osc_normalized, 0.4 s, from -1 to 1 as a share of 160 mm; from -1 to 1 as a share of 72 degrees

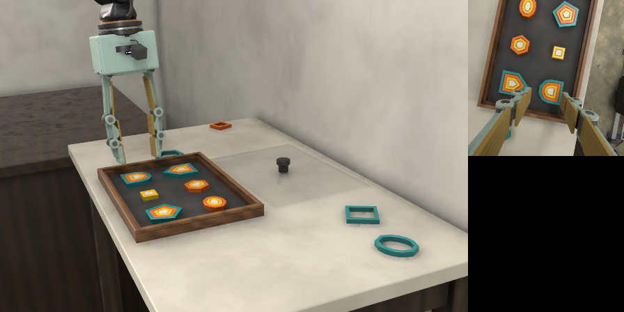R 911 39 74, 2 -13 -99, -100 -6 -1, 65. Camera 647 -1132 459, 36 87 -33, 92 -39 -3

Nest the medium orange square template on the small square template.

[0.448, 0.435, 0.045, 0.030, -0.040, 0.352, 0.38]
